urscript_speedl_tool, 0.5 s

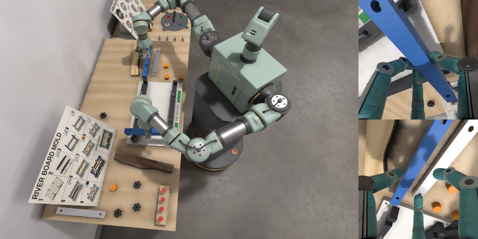R -226 909 914, 0 100 0, 100 0 -9, 56, tips 0 -36 146, 31 18 147, -31 18 146. L -157 866 363, 1 100 0, -8 0 -100, 15, tips 0 28 146, 5 -6 143, -8 -6 143. Base. Camera 1002, -1 90 43, 100 1 0

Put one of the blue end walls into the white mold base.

speedl(in_tool([0.000, 0.000, 0.000, 0.00, 0.00, 0.00]), a=5) # right
rq_move(155) # right
set_thumb([0.000, 0.000, 0.000]) # right
set_index([0.000, 0.000, 0.000]) # right
set_middle([0.000, 0.000, 0.000]) # right
speedl(in_tool([-0.004, -0.003, 0.032, 0.00, 0.00, 0.00]), a=5) # left
rq_move(255) # left
set_thumb([0.000, 0.000, 0.000]) # left
set_index([0.000, 0.000, 0.000]) # left
set_middle([0.000, 0.000, 0.000]) # left
set_base([0.000, 0.000, 0.000])
